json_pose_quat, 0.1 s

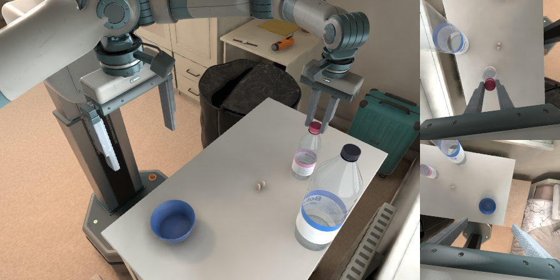R 579 -163 349, 0 0 -100, 0 -100 0, 128. L 756 256 213, 0 0 -100, -100 0 0, 31. Camera 946 -364 749, -48 51 -71, 74 67 -2
{"right": {"position": [0.579, -0.163, 0.349], "rotation": [0.000, 1.000, 0.000, 0.000], "gripper": 0.128}, "left": {"position": [0.756, 0.256, 0.213], "rotation": [0.000, -0.706, 0.708, -0.001], "gripper": 0.031}}

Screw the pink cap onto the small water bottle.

{"right": {"position": [0.580, -0.163, 0.349]}, "left": {"position": [0.757, 0.256, 0.204], "rotation": [0.000, -0.576, 0.818, -0.001], "gripper": 0.022}}
